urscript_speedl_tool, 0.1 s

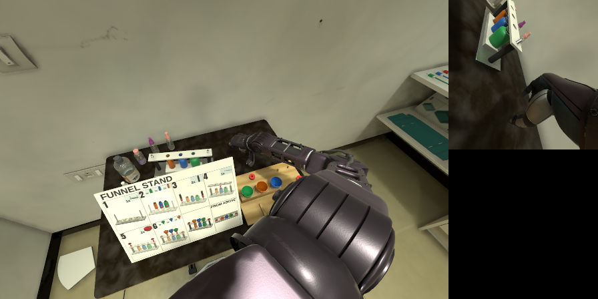R 60 650 502, 6 95 32, -85 -12 51, 28, tips 13 11 105, 13 67 105, 5 36 62, -8 34 55, -18 33 50. Base. Head -42 52. Camera 743, 0 79 61, 100 0 0

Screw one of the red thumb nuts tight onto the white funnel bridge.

speedl(in_tool([0.075, -0.178, 0.030, 0.37, 0.41, -0.42]), a=5)
rq_move(165)
set_thumb([0.000, 0.000, 0.000])
set_index([0.000, 0.000, 0.000])
set_middle([0.000, 0.000, 0.000])
set_ring([0.000, 0.000, 0.000])
set_little([0.000, 0.000, 0.000])
set_base([0.000, 0.000, 0.00])
set_head([0.00, 0.00])
